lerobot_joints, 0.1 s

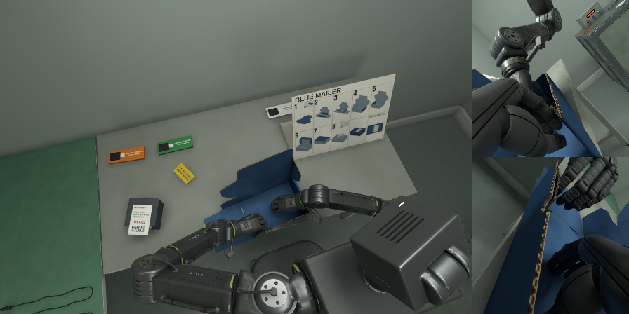R joints 12 26 -58 114 30 -59 -18, 324 23 815, 10 -1 -99, 23 97 1, 64, tips 13 0 105, 18 77 105, 4 76 105, -10 78 102, -23 78 91. L joints 72 65 -130 114 -2 24 39, 283 144 852, 0 -42 -91, 1 91 -42, 6, tips 13 -30 105, 18 -48 106, 4 -49 105, -11 -48 102, -24 -51 92. Torso joints 796. Base. Camera 128 258 1947, 39 -10 -92, -32 -95 -3
{"right_j1.pos": 12.4, "right_j2.pos": 26.4, "right_j3.pos": -57.9, "right_j4.pos": 114.0, "right_j5.pos": 29.7, "right_j6.pos": -59.4, "right_j7.pos": -17.7, "right_grip.pos": 80, "right_thumb_x.pos": 12.7, "right_thumb_y.pos": -0.2, "right_thumb_z.pos": 104.6, "right_index_x.pos": 18.0, "right_index_y.pos": 77.5, "right_index_z.pos": 105.4, "right_middle_x.pos": 3.6, "right_middle_y.pos": 75.8, "right_middle_z.pos": 105.3, "right_ring_x.pos": -10.4, "right_ring_y.pos": 78.4, "right_ring_z.pos": 102.3, "right_little_x.pos": -22.7, "right_little_y.pos": 78.2, "right_little_z.pos": 90.5, "left_j1.pos": 71.7, "left_j2.pos": 64.5, "left_j3.pos": -130.4, "left_j4.pos": 113.6, "left_j5.pos": -1.9, "left_j6.pos": 24.0, "left_j7.pos": 38.6, "left_grip.pos": 7, "left_thumb_x.pos": 12.9, "left_thumb_y.pos": -30.2, "left_thumb_z.pos": 104.8, "left_index_x.pos": 18.1, "left_index_y.pos": -48.1, "left_index_z.pos": 105.6, "left_middle_x.pos": 3.7, "left_middle_y.pos": -48.5, "left_middle_z.pos": 105.1, "left_ring_x.pos": -10.6, "left_ring_y.pos": -48.5, "left_ring_z.pos": 101.9, "left_little_x.pos": -23.5, "left_little_y.pos": -50.7, "left_little_z.pos": 92.1, "t1.pos": 796.2, "forward.pos": 0.0, "left.pos": 0.0, "turn_left.pos": 0.0}

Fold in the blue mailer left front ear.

{"right_j1.pos": 12.2, "right_j2.pos": 26.4, "right_j3.pos": -58.1, "right_j4.pos": 113.0, "right_j5.pos": 29.7, "right_j6.pos": -58.3, "right_j7.pos": -18.3, "right_grip.pos": 61, "right_thumb_x.pos": 12.7, "right_thumb_y.pos": 3.3, "right_thumb_z.pos": 104.5, "right_index_x.pos": 18.1, "right_index_y.pos": 76.0, "right_index_z.pos": 105.4, "right_middle_x.pos": 3.6, "right_middle_y.pos": 77.0, "right_middle_z.pos": 105.3, "right_ring_x.pos": -10.4, "right_ring_y.pos": 78.3, "right_ring_z.pos": 102.2, "right_little_x.pos": -23.0, "right_little_y.pos": 79.4, "right_little_z.pos": 89.9, "left_j1.pos": 71.0, "left_j2.pos": 66.0, "left_j3.pos": -129.3, "left_j4.pos": 113.0, "left_j5.pos": -0.9, "left_j6.pos": 25.7, "left_j7.pos": 37.9, "left_grip.pos": 10, "left_thumb_x.pos": 12.9, "left_thumb_y.pos": -27.1, "left_thumb_z.pos": 104.8, "left_index_x.pos": 18.2, "left_index_y.pos": -53.2, "left_index_z.pos": 105.1, "left_middle_x.pos": 3.7, "left_middle_y.pos": -51.4, "left_middle_z.pos": 105.1, "left_ring_x.pos": -10.6, "left_ring_y.pos": -52.0, "left_ring_z.pos": 101.9, "left_little_x.pos": -23.5, "left_little_y.pos": -53.7, "left_little_z.pos": 92.1, "t1.pos": 795.6, "forward.pos": 0.1, "left.pos": -0.1, "turn_left.pos": 0.0}
